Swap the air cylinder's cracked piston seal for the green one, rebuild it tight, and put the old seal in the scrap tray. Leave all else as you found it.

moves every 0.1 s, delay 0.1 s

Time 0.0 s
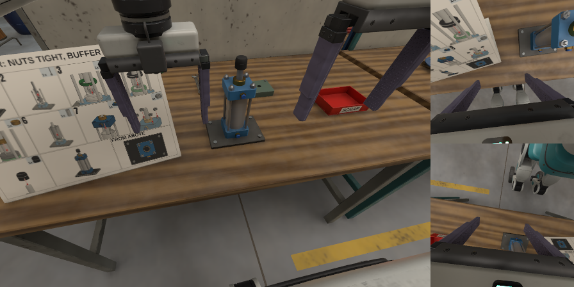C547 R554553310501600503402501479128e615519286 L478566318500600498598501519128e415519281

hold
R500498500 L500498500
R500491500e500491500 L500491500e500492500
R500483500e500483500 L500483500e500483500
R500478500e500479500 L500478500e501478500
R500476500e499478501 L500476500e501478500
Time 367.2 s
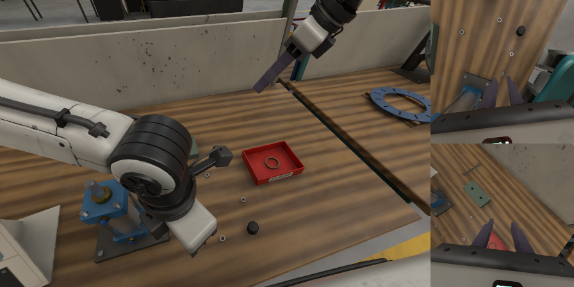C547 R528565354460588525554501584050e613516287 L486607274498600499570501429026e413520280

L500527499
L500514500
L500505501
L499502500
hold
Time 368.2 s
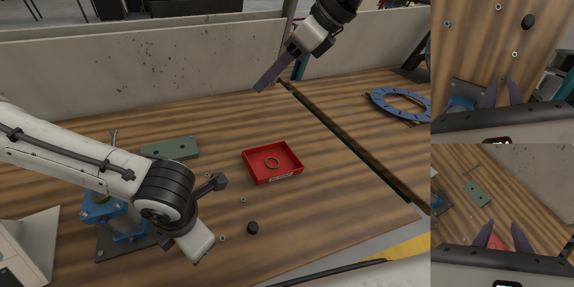C547 R528565354459588525554501584050e613516287 L485622274498600499570501429026e415528283

L499510500500499500500
L500507500
L500503500
L500501500
hold
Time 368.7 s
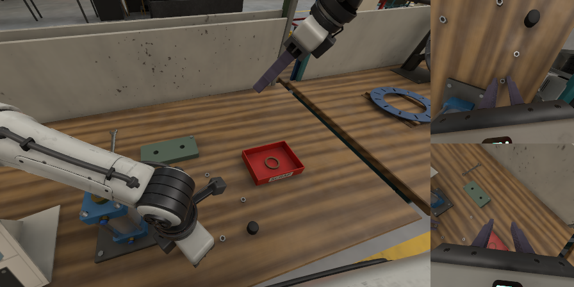C547 R528565354459588525554501584050e613516287 L485626274498600499571501430026e415531283

L500500500500499500474
hold
hold
hold
hold
hold
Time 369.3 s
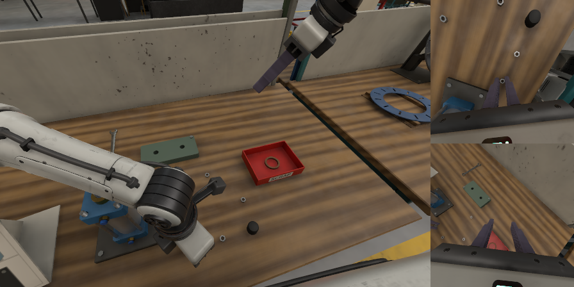C547 R528565354459588525554501584050e613516287 L485626274498600499572501431012e415531283

hold
hold
L500493501
L501484501
L501470500
L500458499e494474493
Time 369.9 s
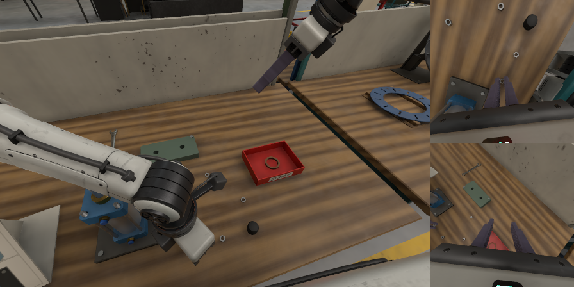C547 R528565354459588525554501584050e613516287 L485621274499600499572500431012e414529283

L500450499e493469490
L499446501e491469487
L491445502
L482445503500498500500
L470451506500496500500
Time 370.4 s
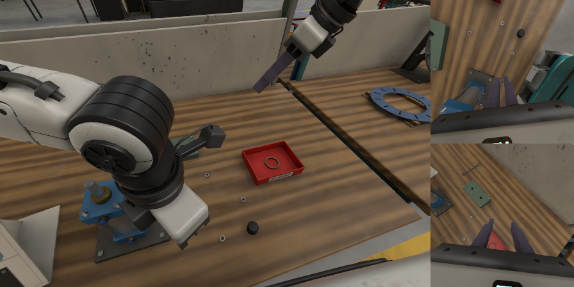C547 R528565354459588525554502584050e613516287 L482592274499600500572501431012e409513276

L460460509499494501500
L454473510499493501500
L454486510500494501500e464504469
L464496508500496501500e474505476
L477501506500497501500
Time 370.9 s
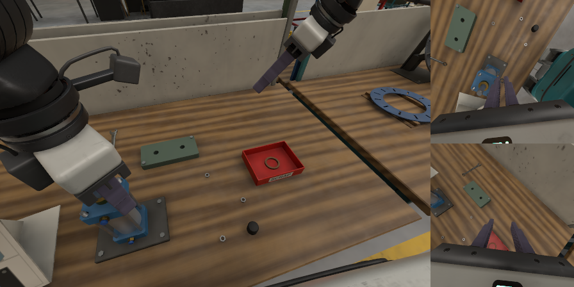C547 R528566354459588525554501584050e613517287 L461576279499600500579500439012e389511259

L489503504
L497504502
hold
hold
hold
